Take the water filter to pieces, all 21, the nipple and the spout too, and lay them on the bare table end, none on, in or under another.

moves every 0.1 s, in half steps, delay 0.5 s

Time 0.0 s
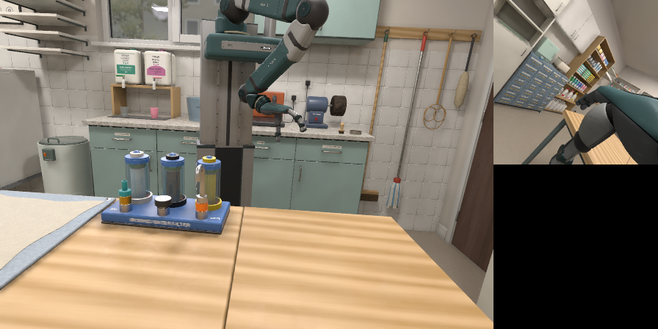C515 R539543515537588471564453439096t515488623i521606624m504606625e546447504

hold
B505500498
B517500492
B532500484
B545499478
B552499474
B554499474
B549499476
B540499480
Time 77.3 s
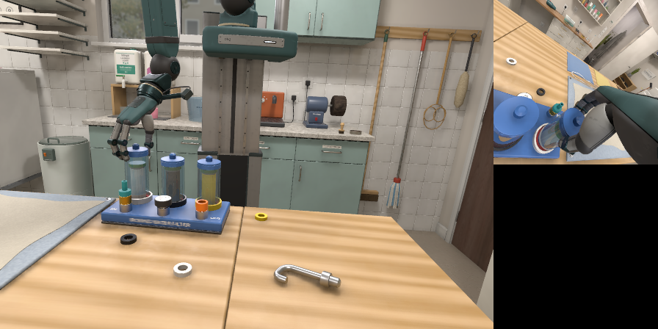C515 R435546428500600500449500414049t515515624i521579625m504579625e446405454

R500434500
R501436497
R501440491
R501448478500498500500
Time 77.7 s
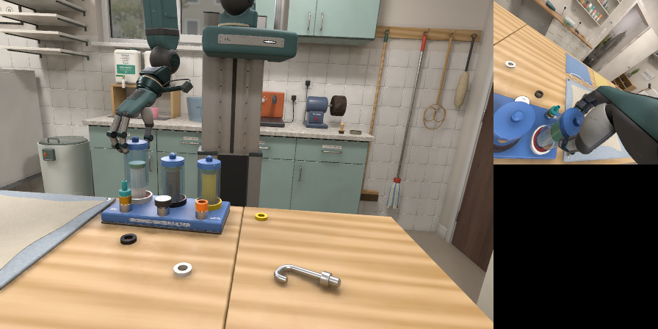C515 R435538428499600500449500414049t515515625i521579625m504579625e447398457

R502468448500494500500
R504488418500490500500
R506508400500488500500
R506518395500488500500
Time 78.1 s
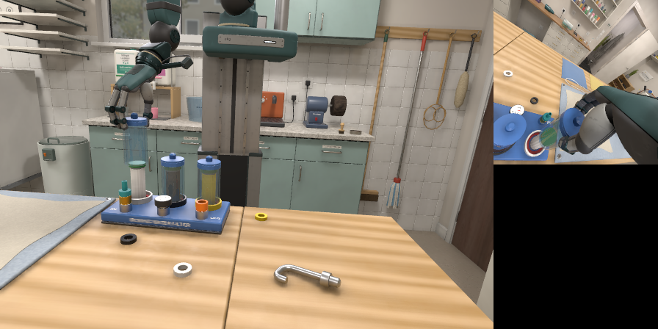C515 R435524428500600500449500414049t515515625i521579625m504579625e452384463

R507526399500488500500
R506530400500490500500
R506534400498492501500
R506538402498492501500
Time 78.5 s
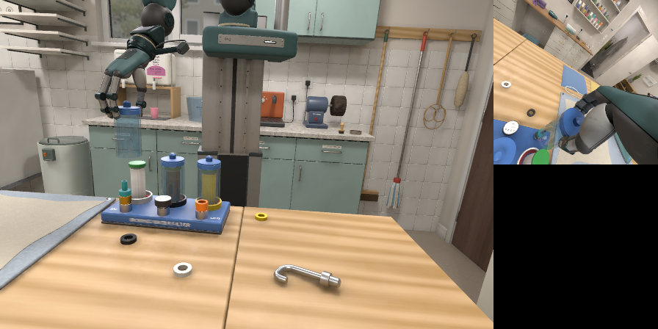C515 R435521412500600500455500411049t515515625i521579625m504579625e456384461

R507542404498492501500
R507544404498494501500
R506548406498494501500
R505552409498494501500
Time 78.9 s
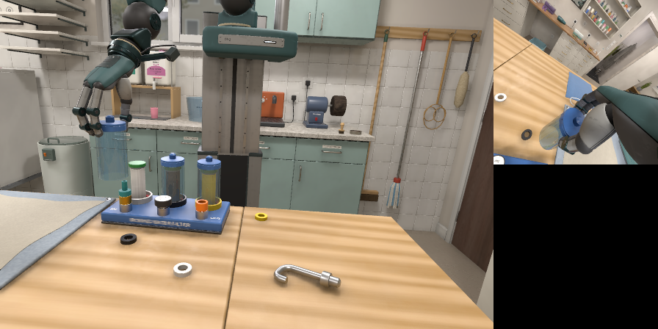C515 R436527390500600500462500407049t515515625i521579625m504579625e458395453

R504558413498496501500
R504564419498496501500
R504566441
R501562463496498501500
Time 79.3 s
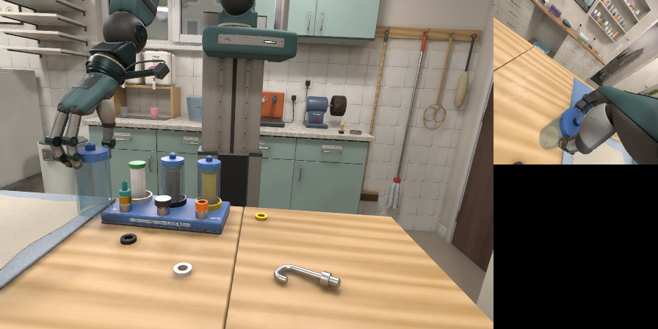C515 R437537369500600501468501405049t515515625i521579625m504579625e460413445

R500548483
R499532496
R500516500
hold
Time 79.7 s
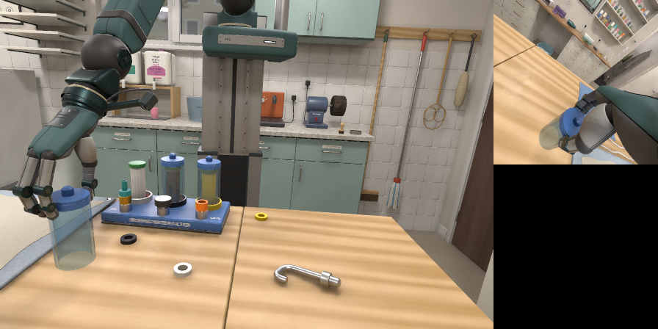C515 R438551352500600501471501404049t515515625i521579625m504579625e462438442

R501502502
hold
Rt502510499i499493499m500497500
Rt501503500i500498500m500499500
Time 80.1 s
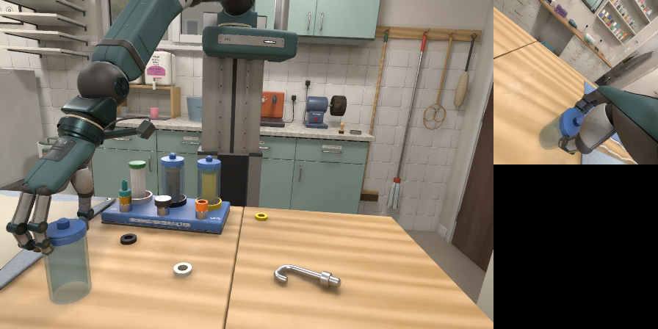C515 R438558349500600500471500404049t515515625i521579625m504579625e463449443

R500502500t500499500i500501500m500501500
Rt499497500i500503500m500503500
R500498500t499495500i500505500m500505500
R500496500t500490500i500509500m500509500
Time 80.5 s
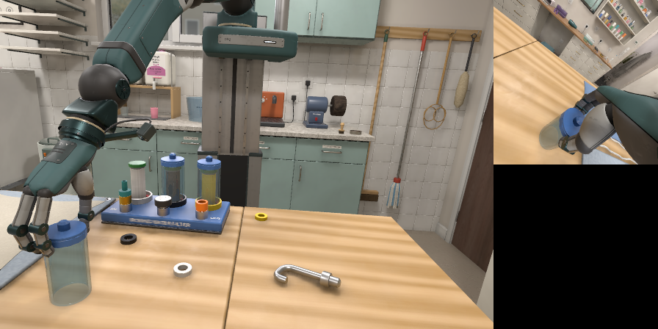C515 R438558350500600500471499404049t515515625i521579625m504579625e463449443

R500492500t500493500i500506500m500507500
R500476500m500504500
R500458500
R500446500
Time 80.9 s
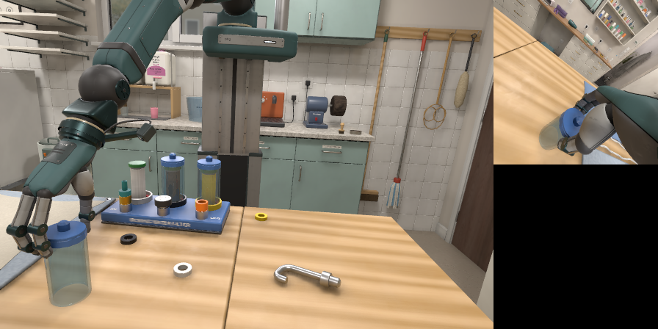C515 R438558350500600500471499404056t515511625i521583625m504582625e463449443

R500442504
R498442529502502499500
R497444556502504499500
R496454581502504499500
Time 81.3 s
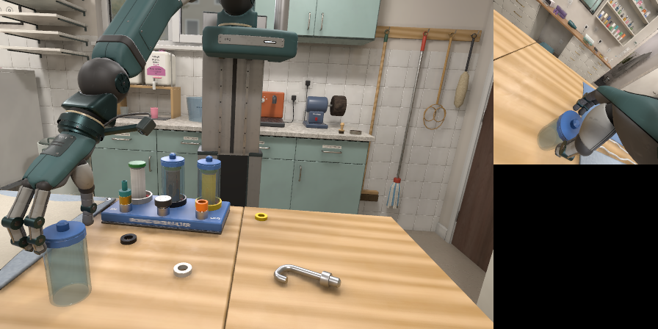C515 R438553350499600499471499404069t515505625i521588625m504589625e463443442

R495466596502506499500
R495476602502506499500
R496482604502506499500
R495488606502508499500
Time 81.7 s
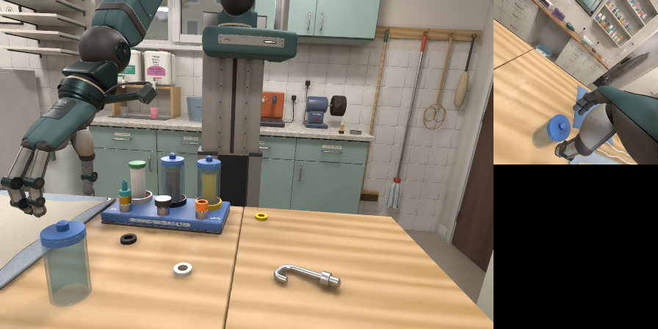C515 R438541356500600499470499405069t515504625i521588625m504589625e462424443

R495492606502508499500
R495496606502510499500
R495498606502510499500
R493502607502510499500
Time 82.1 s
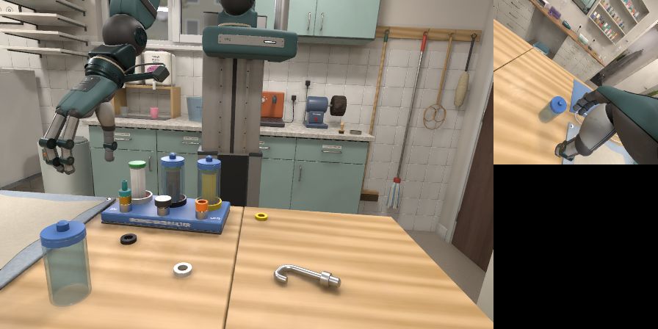C515 R437534377499600499466499406069t515504625i521588625m504589625e459406448

R494504605502510499500t500501500
R493508603502512499500
R493514596502512499500
R495518572502510499500
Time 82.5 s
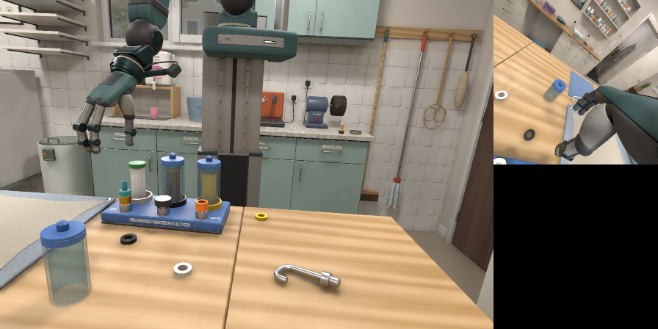C515 R437533401500600499459499409069t515504625i521588625m504589625e456397453

R496520546502506499500
R498514522
hold
R499502503500500500500
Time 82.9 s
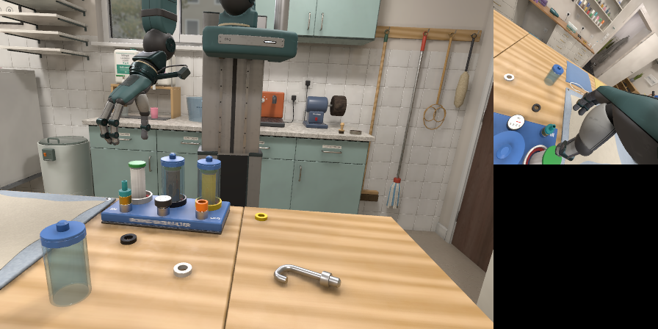C515 R436535423500600500451500413068t515505625i521588625m504589625e450394457

R498500501
hold
hold
hold
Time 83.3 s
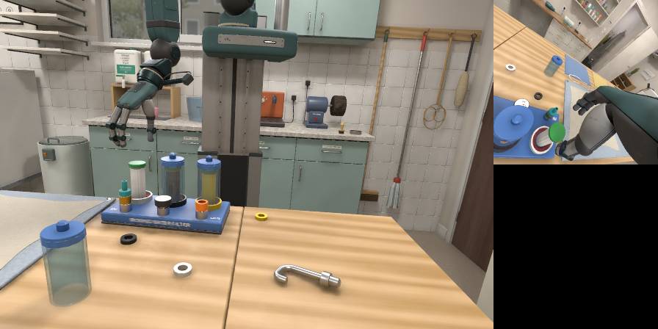C515 R435537429500600500449500414068t515505625i521588625m504589625e448396457

R502518499t500504500i500495500m500495500
R501538497
R499550498i500495500m500495500
R500552500t500504500i500497500m500497500
R500544500t500501500m500499500
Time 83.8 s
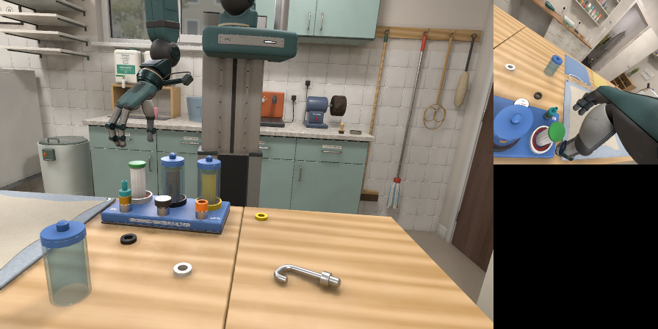C515 R435537429500600500449500414068t515505625i521588625m504589625e448397457

R500532500t500507500i500495500m500498500
R500516500t500502500i500498500m500499500
Rt500508500i500495500m500496500
Rt500498500i500502500m500500501
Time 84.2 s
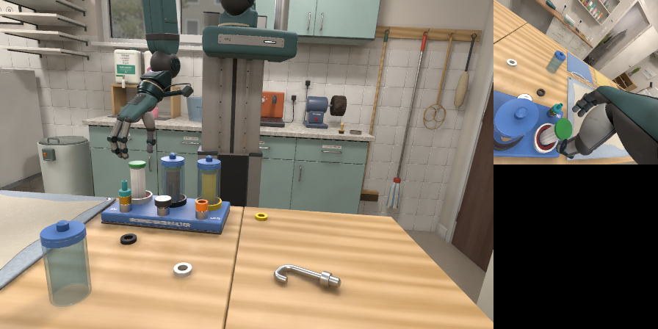C515 R435547429500600500449500414058t515509625i521583625m504583625e446406454

Rm500501500
Rt500505500i500494500m500494500
Rt500511500i500488500m500487500
Rt500512500i500488500m500488500
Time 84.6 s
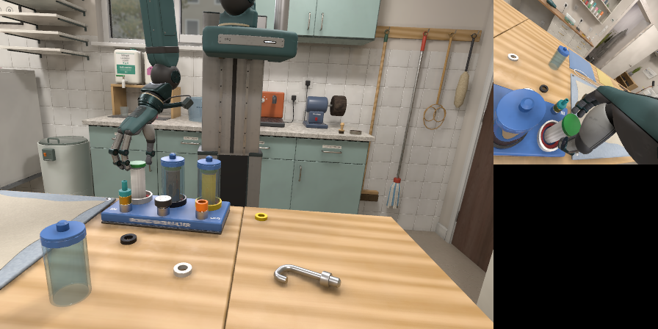C515 R435552429500600500449500414051t515514625i521579625m504581625e445411453

Rt500503499i500498499m500499499
Rt500506498i500497499m500501499
Rt501510498i500495499m500500499
Rm500498499
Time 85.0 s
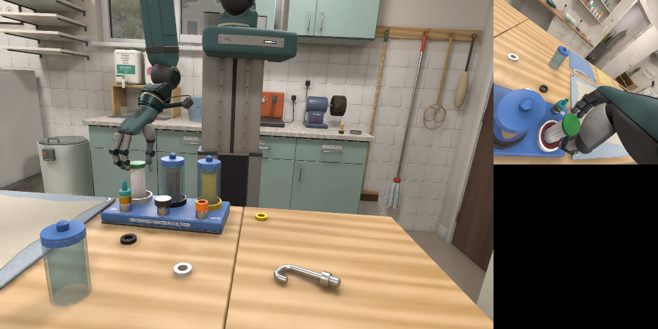C515 R435552429500600500449500414040t515519625i521574625m504575626e445411453

Rt501509498i499492498m500496499
Rt501509498i499491498
hold
hold
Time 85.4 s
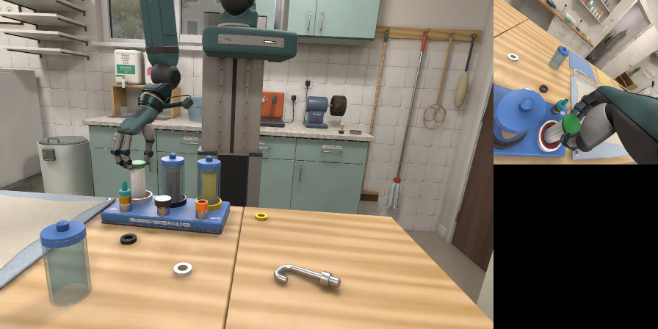C515 R435552429500600500449500414035t515522624i521572625m504572625e445411453

R500484500
R500468500
R503460490500498500500
R509462478500494500500
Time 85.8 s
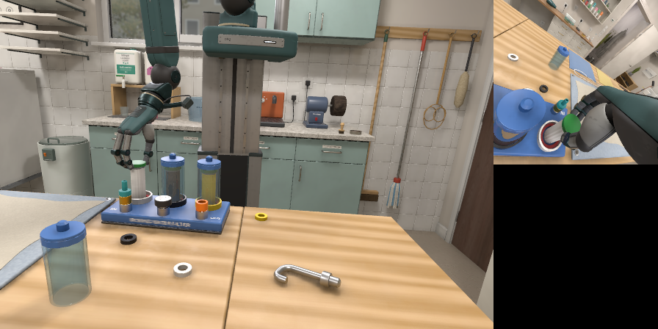C515 R435552429500600500449500414034t515522624i521571625m504571625e445411453

R520480450500490500500
R530502425500484500500
R536522412500482500500
R537534410500484500500
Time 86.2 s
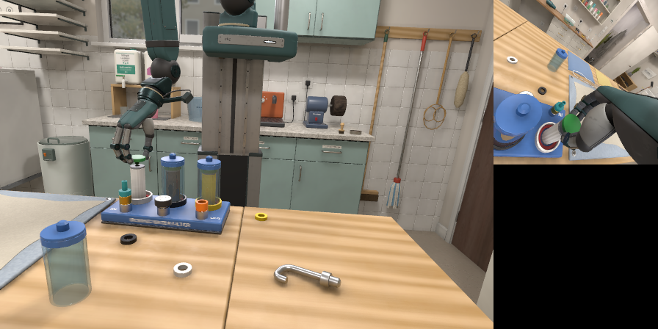C515 R435546428500600500449500414034t515522624i521571625m504571625e446405454

R536542412500486500500
R537548416500486500500
R536554418500488500500
R534558419498488501500
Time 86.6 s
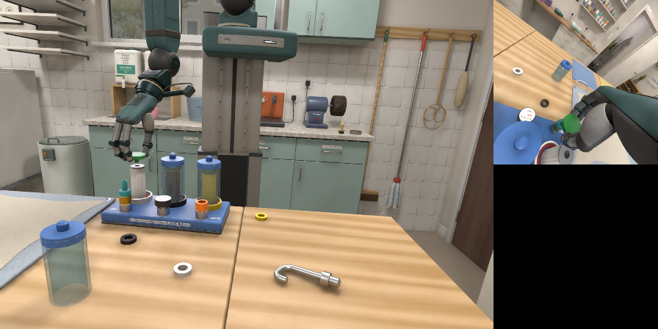C515 R441546413500600500459500409034t515522624i521571625m504571625e454405450

R532564424498490501500
R527570435497492499500
R521570454497494499500
R514564474
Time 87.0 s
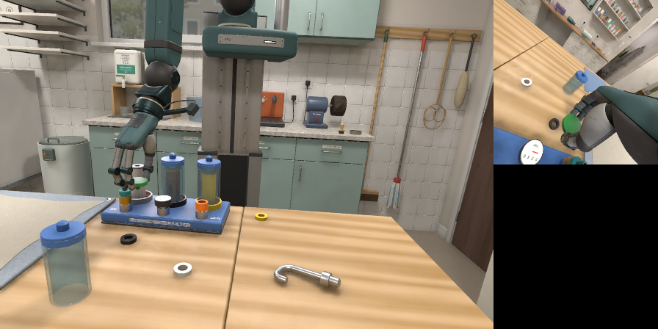C515 R448556395500600501469501405034t515522624i521571625m504571625e461418444

R507548489498498501500
R501530497
R500514500
hold
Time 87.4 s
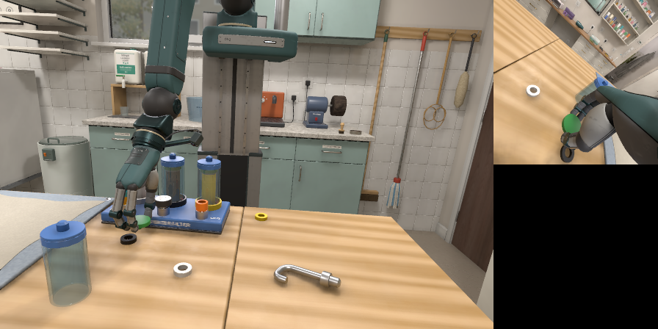C515 R454571381500600501475501403034t515522624i521571625m504571625e466436441

hold
R498502501t501508499i500494499m500498500
Rt500503500i500498500m500499500
Rt500499500i500501500m500501500
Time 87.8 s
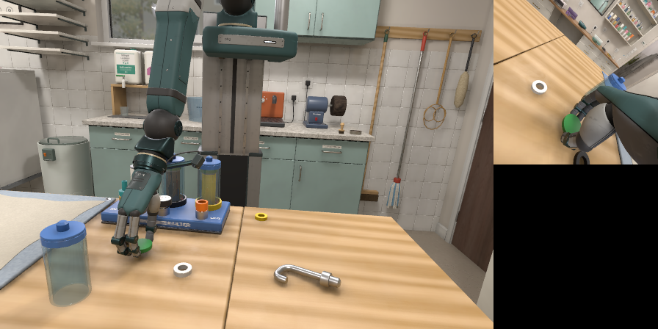C515 R455578379500600500476500403034t515522624i521571625m504571625e467445441

R500500500t500497500i500503500m500503500
R500498500t500495500i500505500m500505500
R500492500t500491500i500509500m500509500
R500476500t500493500
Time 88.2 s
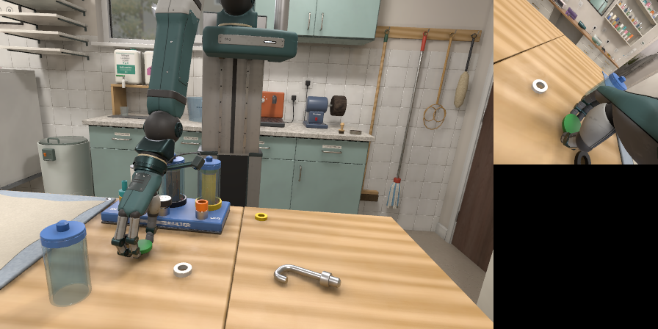C515 R455578379500600500476500403035t515521624i521571625m504571625e466445441

R499460503t500496500
R494444513500502500500
R489432528500504500500
R482428545500506500500
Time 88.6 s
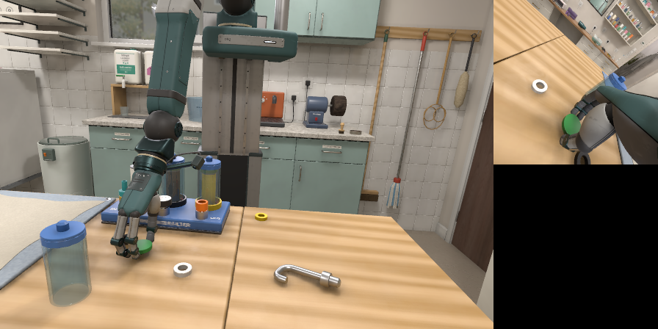C515 R455578379500600500476500403046t515516624i521577625m504577625e466444441

R476432562502508499500
R471436572502510499500
R470440575500512500500
R467446578500512500500
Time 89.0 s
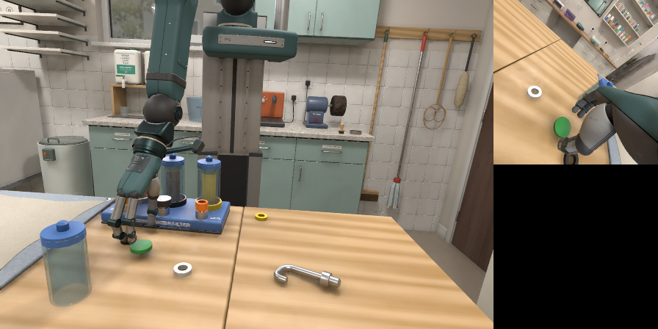C515 R453566382500600500474500403055t515512624i521582625m504581625e465431441

R468450580502512499500
R467452583502514499500
R465456585502516499500
R465462583502516499500
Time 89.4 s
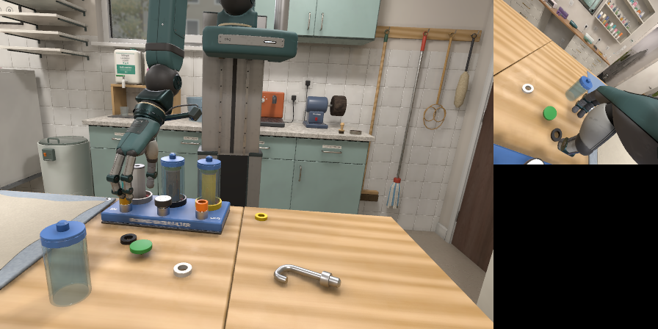C515 R448551397500600499467499406055t515512624i521582625m504581625e460413445

R465470579502516499500
R473486561500512500500
R481502541500508500500
R489506521
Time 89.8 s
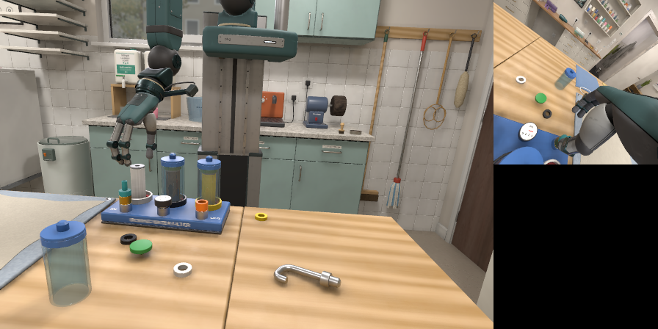C515 R441541415500600499457499410055t515512624i521582625m504581625e454401452

hold
hold
R500500500500500500500
R500500500
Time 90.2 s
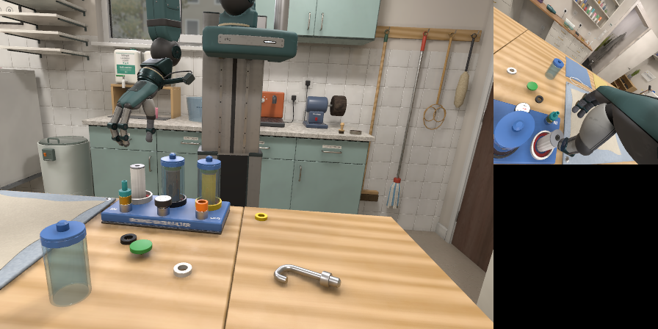C515 R436537428500600499449499414055t515512624i521582625m504581625e448397457

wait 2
R500514500t500504500i500498500
R497532499502498499500t501509499i500495500m500498500
R497546499t500504500i500498500m500499500
R500552500t500508500i500495500m500496500
R500552500t500497500i500501500m500499500
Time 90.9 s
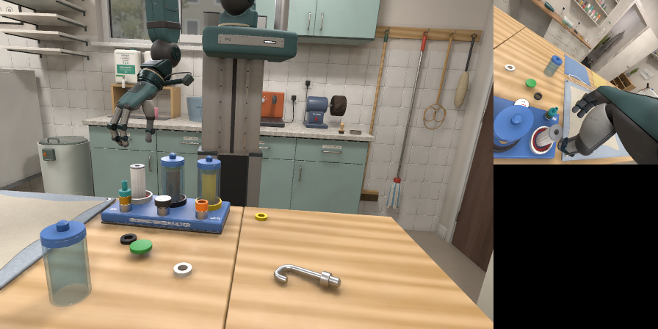C515 R435537429500600499448500414055t515512624i521582625m504581625e448397457

R500550500t500496500i500501500
R500540500
R500526500
R500512500
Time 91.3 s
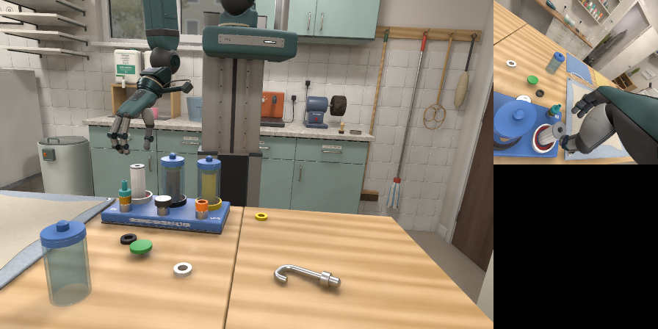C515 R435545429500600501449501414046t515518624i521578625m504580625e446406454

R501504502500500500500
hold
hold
Rt500506500i500494500m500494500
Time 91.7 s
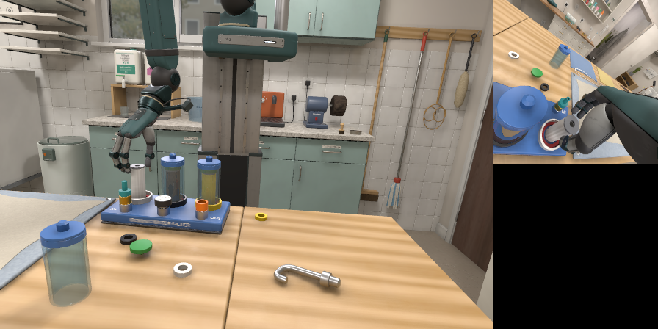C515 R435555429500600501449501414048t515515624i521579625m504579625e445414452

Rt500512500i500488500m500488500
Rt500512500i500488500m500488500
Rt500510500m500490500
Rt500498500i500501500m500495500
Rt500501499i500497499m500501500
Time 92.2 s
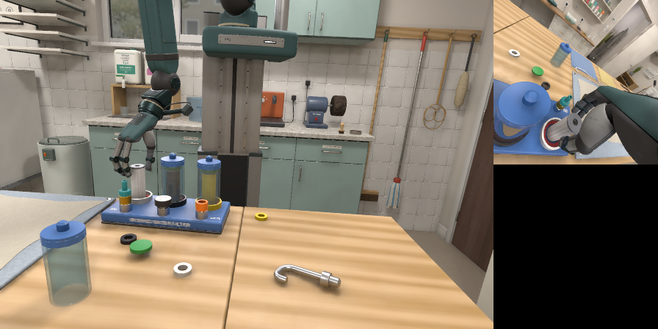C515 R435556429500600501449501414047t515516624i521577625m504578625e444415452

Rt501507498i500494498m500500499
Rt501510498i499493499
Rm500498499
hold
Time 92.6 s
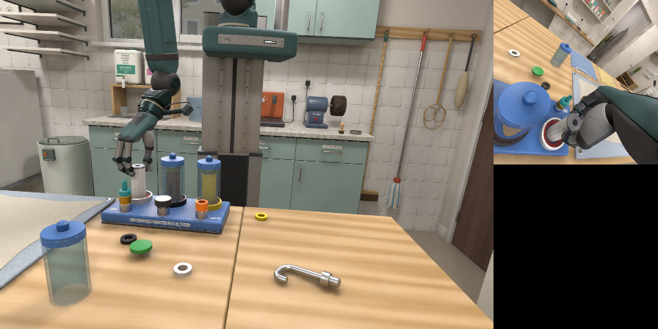C515 R435556429500600501449500414028t515524625i521569626m504566626e444415452

Ri500492498m501497499
Rt501509498
hold
R500496500t501510498
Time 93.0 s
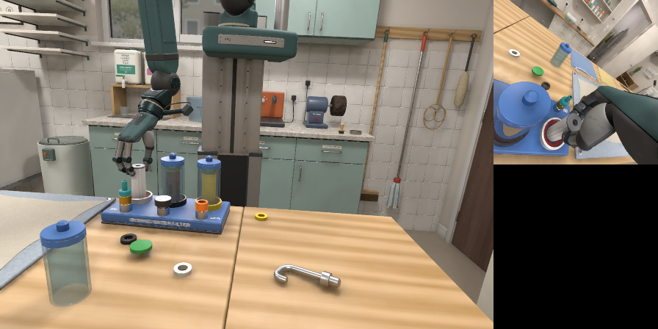C515 R435556429500600501449501414027t515525624i521568626m504567625e444415452

R500482500
R500464500
R500450500
R500440500t501511497i499492498
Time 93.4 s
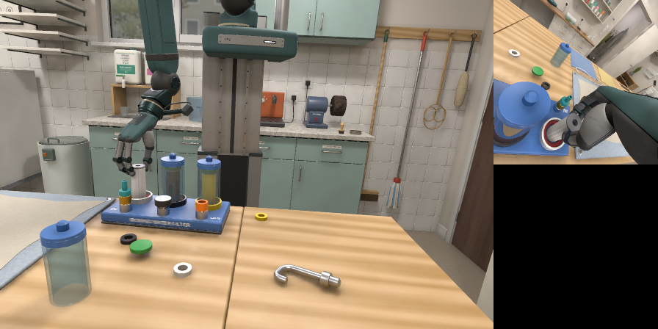C515 R435556429500600500449500414026t515525624i521567625m504566625e444415452

R500430500
R502426495500498500500
R511440472500494500500t501512497i500491497m500497499
R520460446500488500500
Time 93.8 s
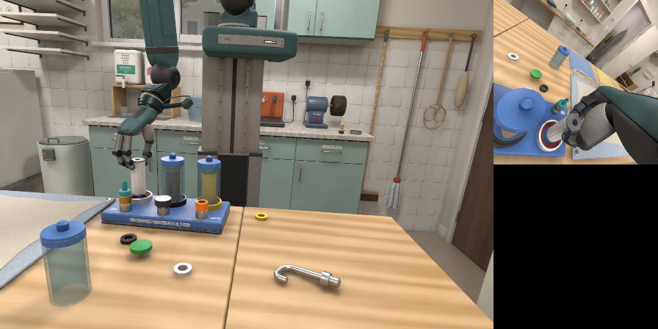C515 R435549429500600500449500414026t515525624i521567625m504566625e445408453

R529482423500484500500i500491498
R536496408500484500500
R539508403499484498500
R539514403500484500500
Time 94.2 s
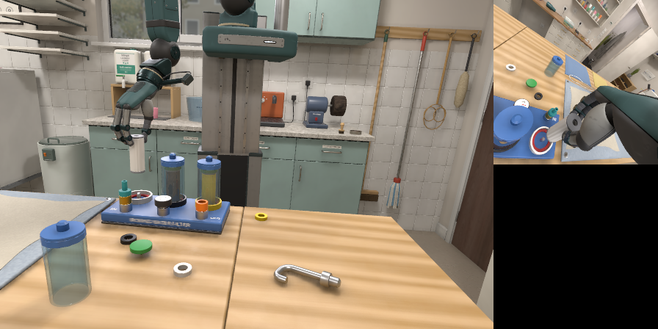C515 R436534426500600500451500413026t515525624i521567625m504566625e450394458

R539518404500484500500
R539520404500486500500
R540524406498488501500
R540526406498488501500
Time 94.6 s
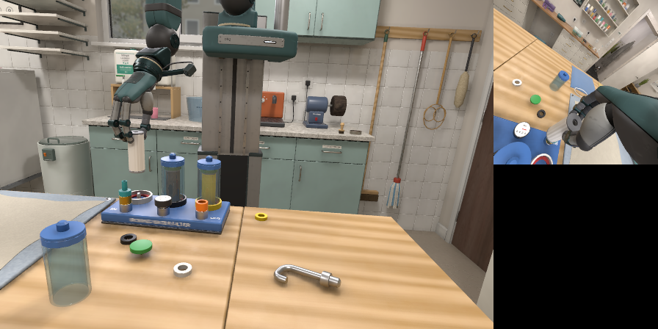C515 R443533408500600501462501408026t515526624i522567625m504566625e458394453

R539530409498488501500t503512497
R537534410498490501500
R537538410497490499500
R536540412497492499500
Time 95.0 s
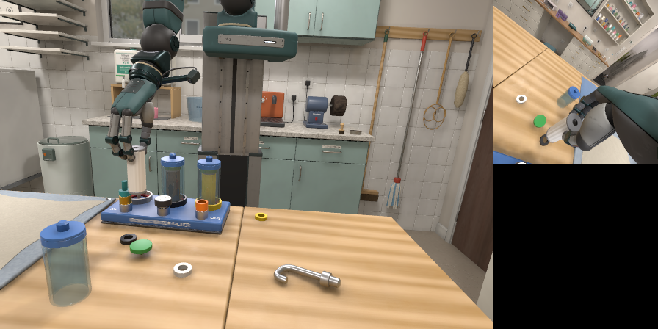C515 R451537387500600501472501404026t515526624i522567626m504566625e465403447

R533546417498492501500
R531554422498492501500
R523558442
R515556465497498499500
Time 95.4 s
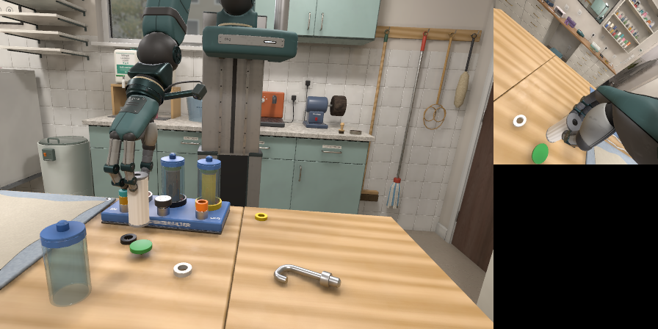C515 R459545367500600501480501402026t516526624i522568626m504566625e470418441

R507544485
R501530497
R498516501
hold
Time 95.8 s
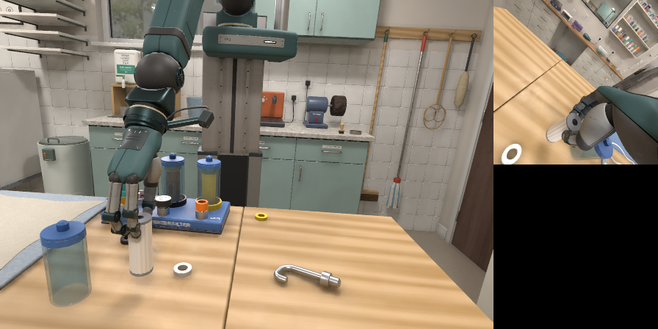C515 R465556350500600501486501401026t516526624i522568626m504566625e475440439

hold
R500506500t501509498i499493498
Rt500503500i500498500m500499500
Rt500499500i500501500m500501500
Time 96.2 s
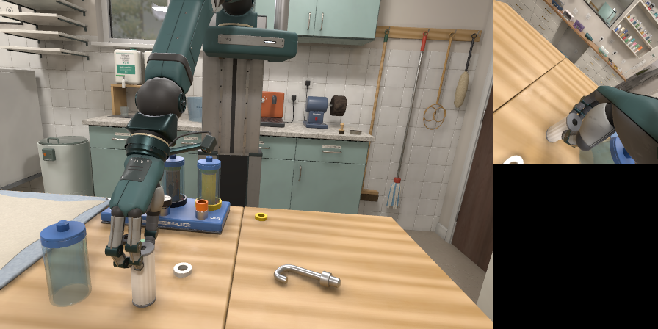C515 R466563348500600500486500401026t516526624i522568626m504566625e475450441

R498502501t500497500i500504500m500504500
R498500501t500496500i500505500m500506500
R498492501t500483500i500517500m500518501
R498476501t500475500i500525500m500523501
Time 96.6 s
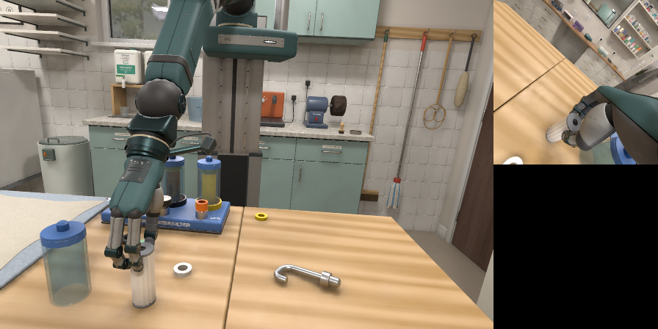C515 R466563348500600500486500401027t516525624i522567625m504566625e476450441

R499460503t500480500m500521500
R499446509502508495500
R495438521505522485500
R488438547508546469500i499500500
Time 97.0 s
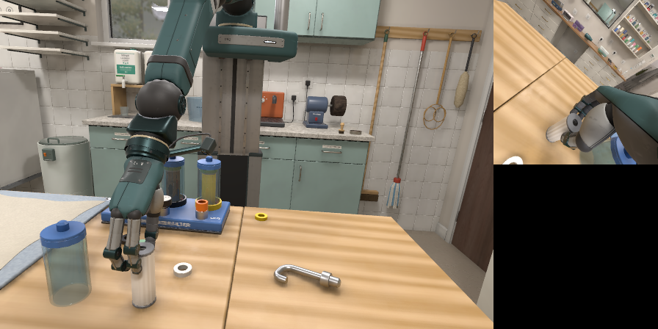C515 R466563348500600500486500401042t515518624i522576626m504574625e475449440

R484442572509570456500m500501500
R484452583512582451500
R483460585512586451500
R483468587513588455500
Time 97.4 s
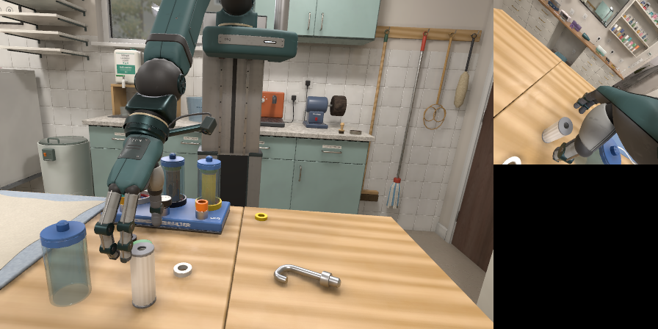C515 R466552350505600501478502402082t515498624i522596626m504595625e475435439

R486472588514588457500
R486474588513588459500
R488476590512590464500
R488478590513590465500
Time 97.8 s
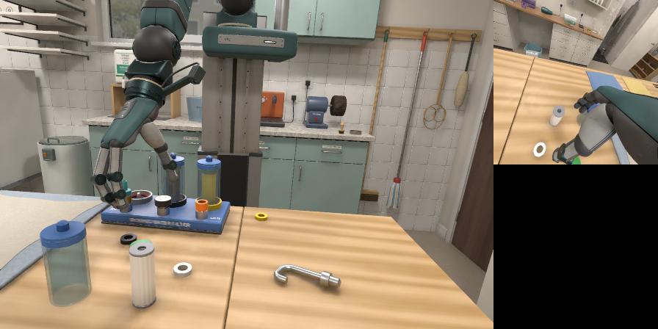C515 R464540367539592494433524430082t515498624i521595626m504595625e471414442

R490480589514588469500
R494482588515588471500
R495484585514588475500
R494484583515588477500
